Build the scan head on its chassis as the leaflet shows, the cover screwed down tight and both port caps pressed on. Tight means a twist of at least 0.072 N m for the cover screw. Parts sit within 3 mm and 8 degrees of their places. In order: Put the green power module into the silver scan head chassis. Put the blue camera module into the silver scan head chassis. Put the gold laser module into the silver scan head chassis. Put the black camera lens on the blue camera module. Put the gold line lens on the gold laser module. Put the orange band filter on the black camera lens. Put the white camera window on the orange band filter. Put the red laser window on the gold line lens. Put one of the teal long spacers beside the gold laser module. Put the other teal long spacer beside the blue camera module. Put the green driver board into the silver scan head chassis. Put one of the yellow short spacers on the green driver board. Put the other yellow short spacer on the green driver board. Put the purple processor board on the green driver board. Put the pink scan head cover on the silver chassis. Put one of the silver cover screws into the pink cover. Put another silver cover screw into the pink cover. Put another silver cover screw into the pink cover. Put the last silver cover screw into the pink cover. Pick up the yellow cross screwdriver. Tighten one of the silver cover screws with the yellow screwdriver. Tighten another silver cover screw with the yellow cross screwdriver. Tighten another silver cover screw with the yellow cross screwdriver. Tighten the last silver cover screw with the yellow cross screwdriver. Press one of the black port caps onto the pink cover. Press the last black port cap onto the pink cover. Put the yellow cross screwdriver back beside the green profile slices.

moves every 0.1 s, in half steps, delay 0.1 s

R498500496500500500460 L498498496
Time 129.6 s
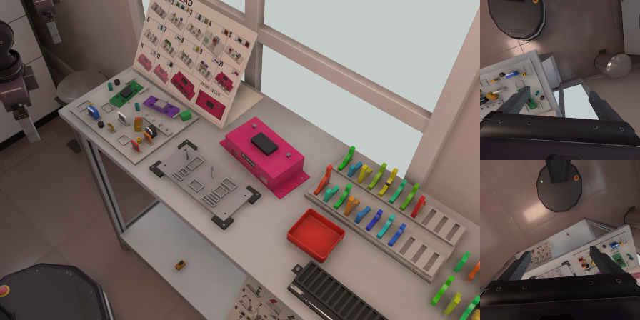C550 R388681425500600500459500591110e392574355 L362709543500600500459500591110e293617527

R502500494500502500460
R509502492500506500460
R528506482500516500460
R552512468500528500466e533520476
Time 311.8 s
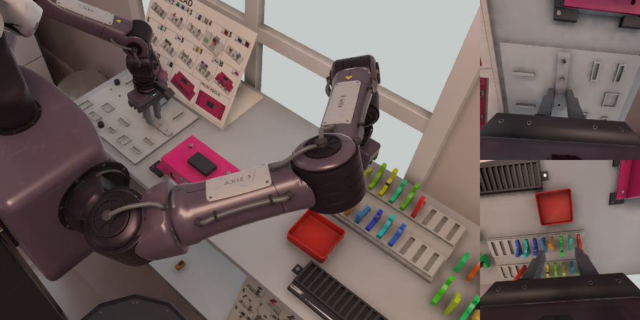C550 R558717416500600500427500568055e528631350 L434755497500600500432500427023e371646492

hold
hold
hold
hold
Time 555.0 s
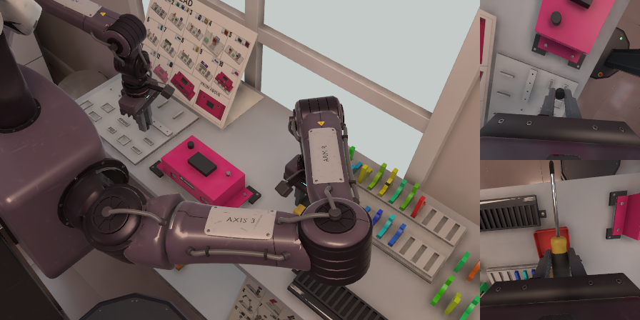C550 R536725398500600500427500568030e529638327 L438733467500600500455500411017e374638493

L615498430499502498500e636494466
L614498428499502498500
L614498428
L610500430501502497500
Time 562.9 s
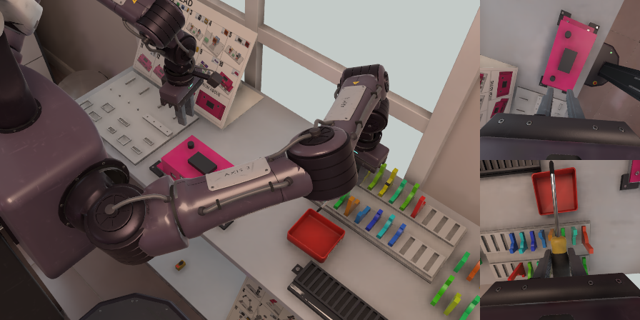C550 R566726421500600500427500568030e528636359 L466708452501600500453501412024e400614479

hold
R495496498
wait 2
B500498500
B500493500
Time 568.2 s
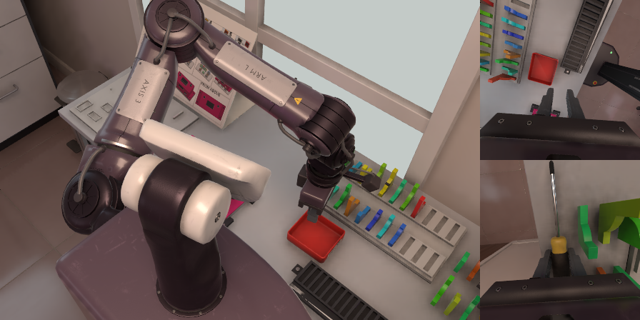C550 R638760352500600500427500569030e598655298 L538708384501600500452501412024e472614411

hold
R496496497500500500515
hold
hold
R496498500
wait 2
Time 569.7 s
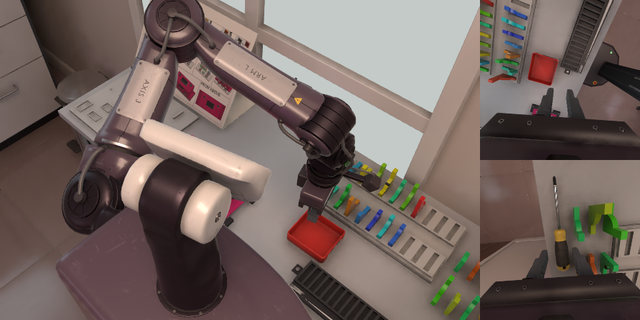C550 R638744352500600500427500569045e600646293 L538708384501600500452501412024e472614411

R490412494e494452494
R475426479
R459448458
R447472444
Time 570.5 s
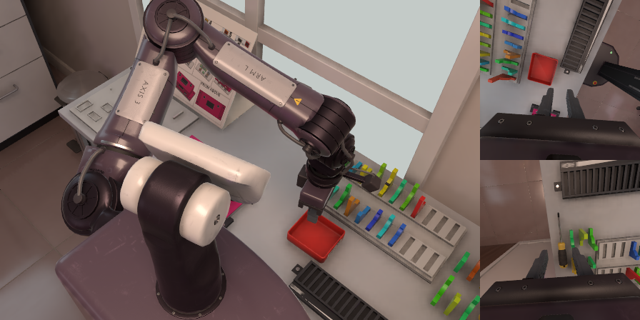C550 R626722338500600501427500569045e601634271 L538708383501600501452501412024e472614411

R495498498
hold
hold
hold
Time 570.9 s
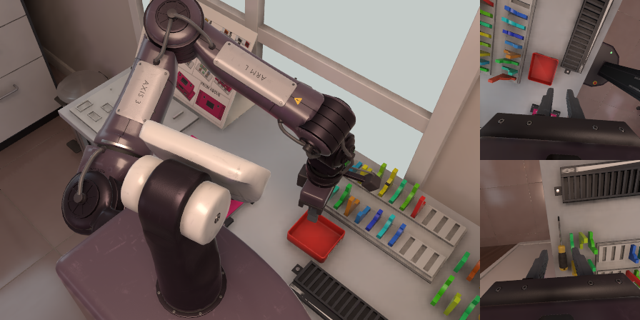C550 R624722337500600500427500569045e601634269 L538708384501600500452501412024e472614411

hold
hold
hold
hold
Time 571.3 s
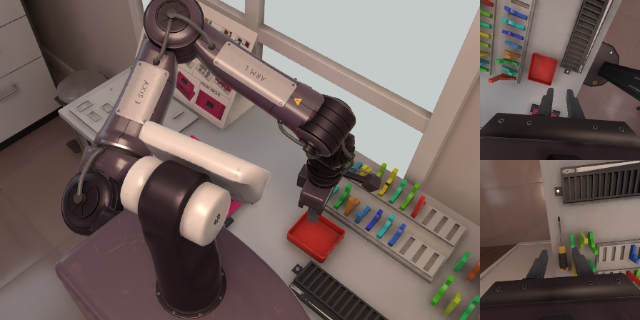C550 R624722337500600500427500569045e601634269 L538708384501600500452501412024e472614411

R496498500
hold
hold
hold
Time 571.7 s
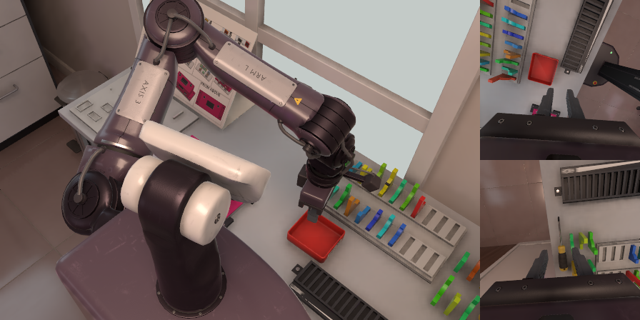C550 R624722337500600500427500569045e601634269 L538708384501600500452501412024e472614411

hold
hold
hold
hold
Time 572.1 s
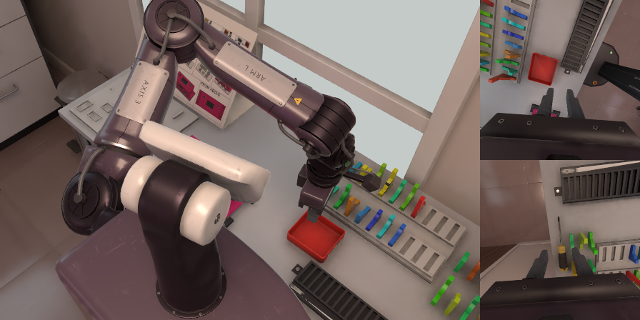C550 R624722337500600500427500569045e601634269 L538708384501600500452501412024e472614411

done
